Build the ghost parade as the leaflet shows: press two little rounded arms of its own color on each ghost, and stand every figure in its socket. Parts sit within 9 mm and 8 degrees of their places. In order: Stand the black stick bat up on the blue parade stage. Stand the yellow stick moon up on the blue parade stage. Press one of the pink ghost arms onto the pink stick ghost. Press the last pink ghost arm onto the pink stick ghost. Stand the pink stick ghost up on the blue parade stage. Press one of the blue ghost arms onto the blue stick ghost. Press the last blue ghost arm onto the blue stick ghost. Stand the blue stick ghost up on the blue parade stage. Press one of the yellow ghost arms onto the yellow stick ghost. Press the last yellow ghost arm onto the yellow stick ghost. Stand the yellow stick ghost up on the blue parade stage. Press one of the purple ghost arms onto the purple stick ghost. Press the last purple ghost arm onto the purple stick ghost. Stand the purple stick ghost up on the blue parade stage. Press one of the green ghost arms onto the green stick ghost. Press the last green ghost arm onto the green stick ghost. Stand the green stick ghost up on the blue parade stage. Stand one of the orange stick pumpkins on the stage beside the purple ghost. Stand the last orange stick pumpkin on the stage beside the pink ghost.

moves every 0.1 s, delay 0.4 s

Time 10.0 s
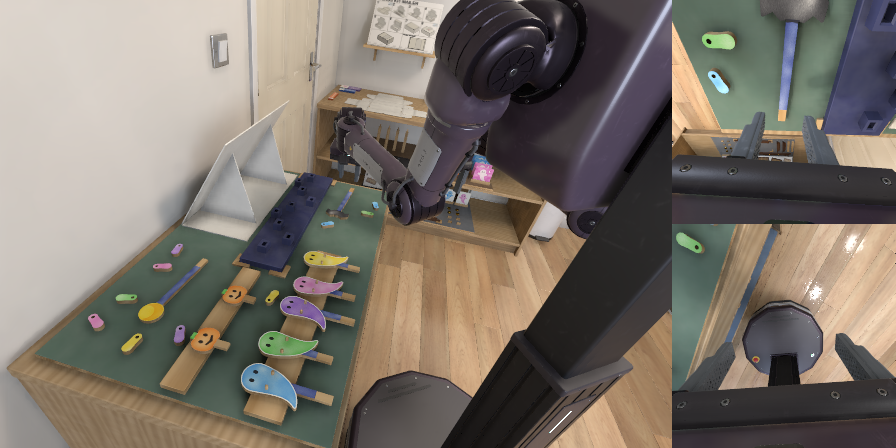C534 R583610457500600500594500533110e650584404 L523624494510594532405500531040e547579392

R501508499e497514502 L500507500e500513503
R501502500 Le499504503
L501499499
hold
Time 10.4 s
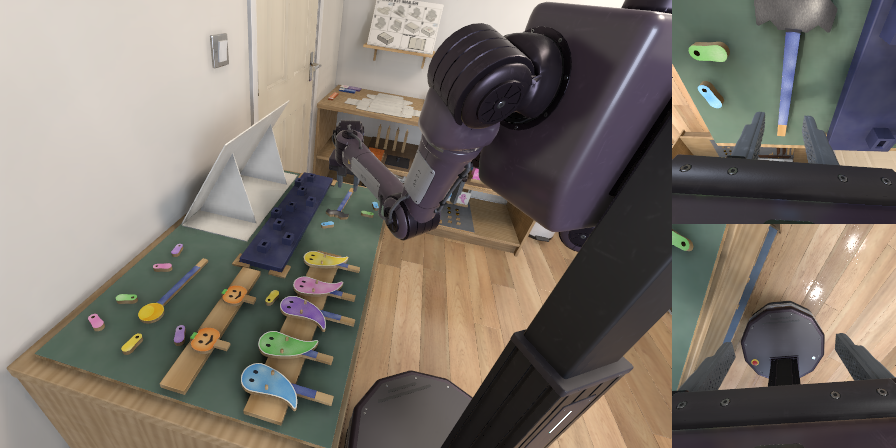C534 R583619457500600500594500533110e650593404 L523632493510594532405500531040e547588392

hold
hold
L501501500500500500490
L501503500
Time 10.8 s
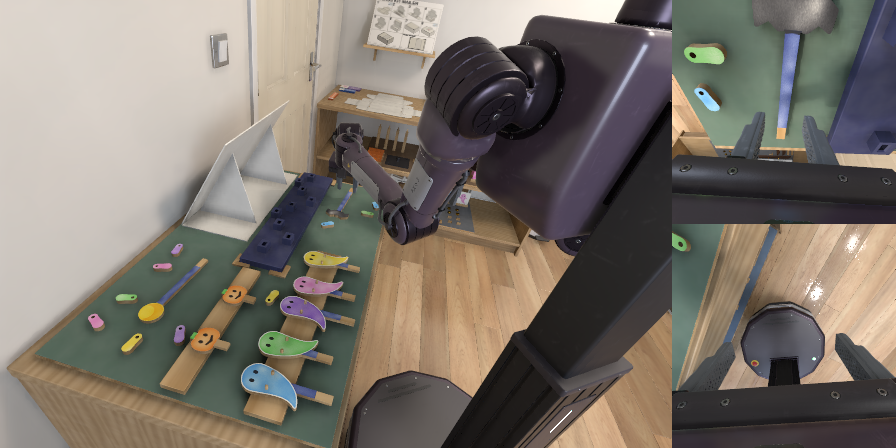C534 R583620458500600500594500533110e650597405 L523633494510594532405500531040e548591393

L500504500
L500504500
L500504500
L500505500
L501506499
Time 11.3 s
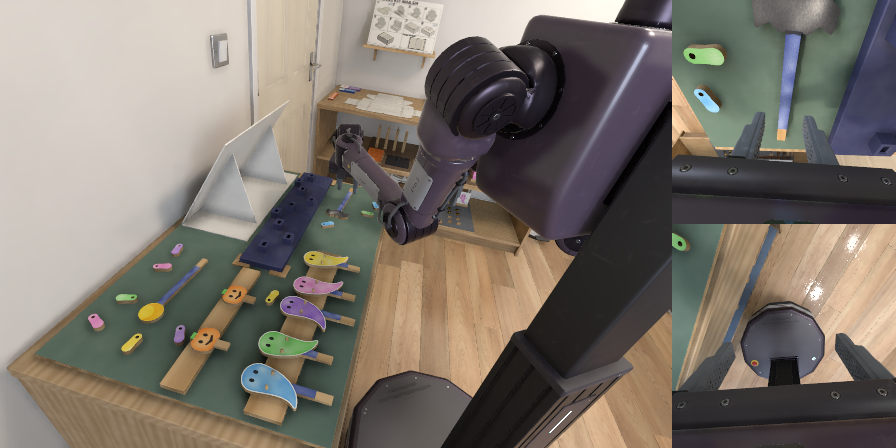C534 R583620457500600500594500533110e650597404 L523634494510594532405500531038e548591393

L501505499
L501505499
L500505500
L500505499
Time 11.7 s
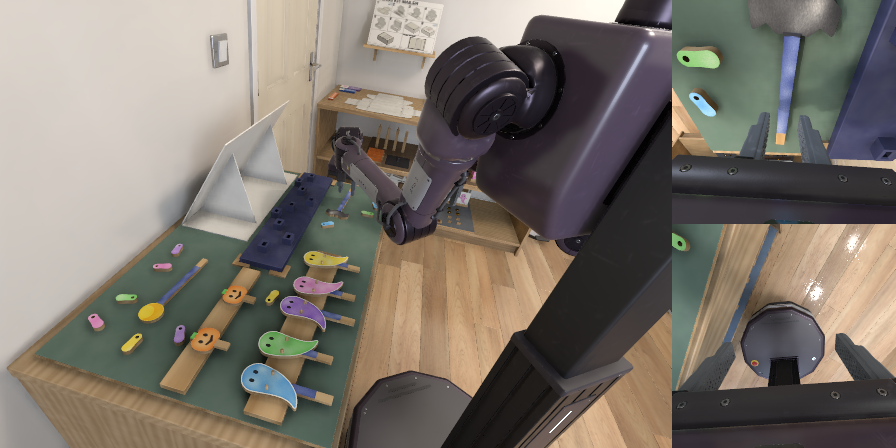C534 R583620457500600500594500533110e650597404 L523636494510594532405500531030e547591393

L501504499e502500500
L501505499e503500500
L501504500e501500501
L501504499
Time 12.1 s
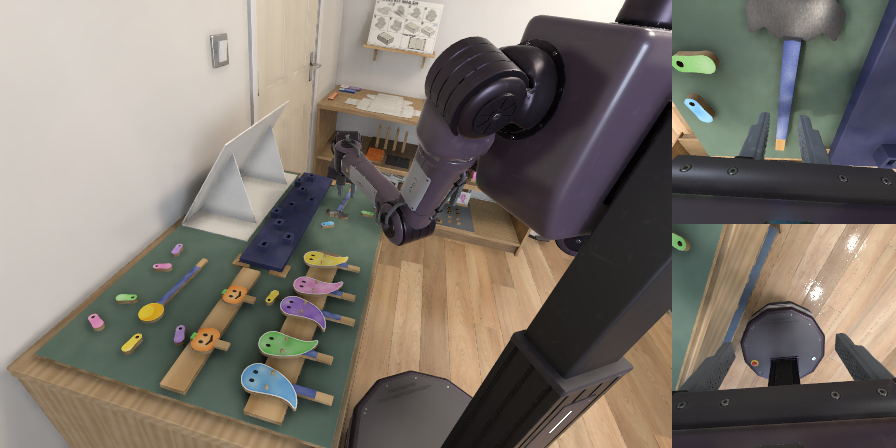C534 R583620457500600500594500533110e650597404 L523639494510594532405500531030e546591392

L501503499
L500503499
L500502499e503499501
L501501499e504499501
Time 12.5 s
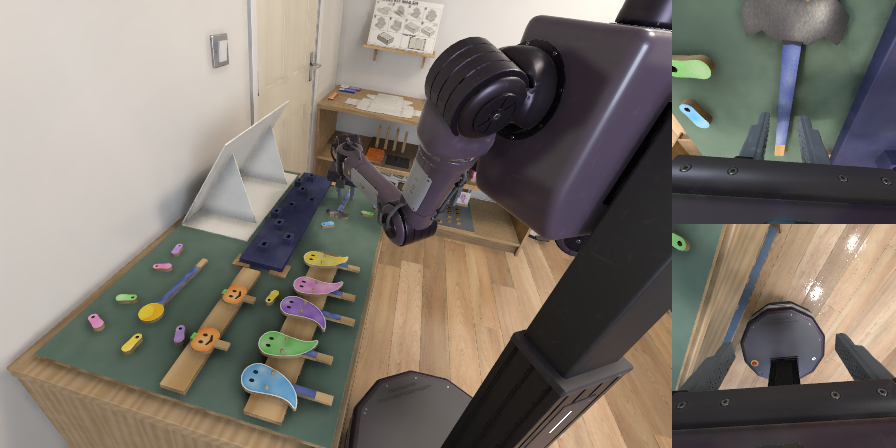C534 R584620457500600500594500533110e650597404 L523641494510594532405500531030e547592392

L501501499e502499501
hold
L501501499
L501501499
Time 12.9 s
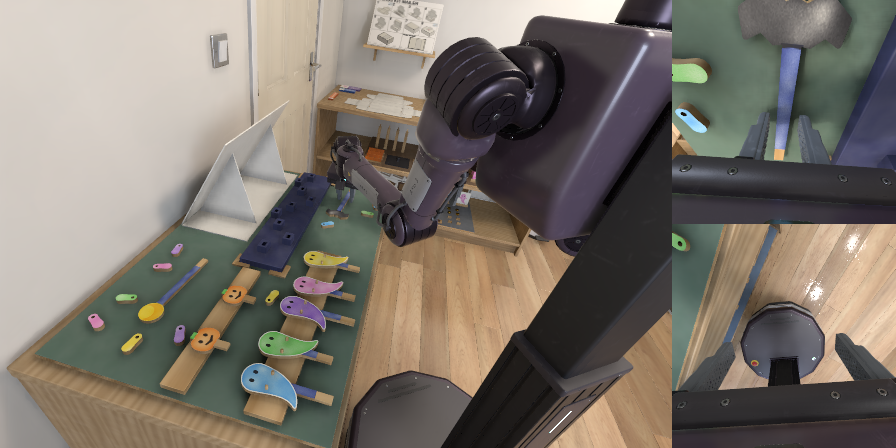C534 R583620457500600500594500533110e650597405 L523643494510594532405500531030e548592392

L500501499
L500501499
L501501499
L501499499
